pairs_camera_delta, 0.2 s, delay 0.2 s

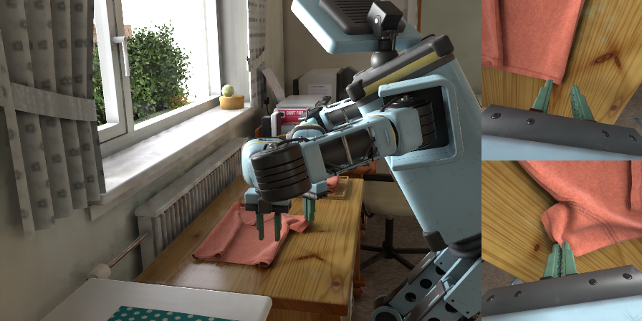R 213 175 1505, 5 97 25, -61 -17 77, 4. L 75 195 1258, 5 97 25, 96 3 -28, 32. Base. Camera 586, -5 -97 -25

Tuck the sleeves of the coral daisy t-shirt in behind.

R: position x=-7 y=-39 z=+2 rotation rx=-0.4 ry=-9.8 rz=-2.9 grip=-1 | L: position x=+0 y=+0 z=+0 | base forward=+0 left=+0 turn_left=+0.0
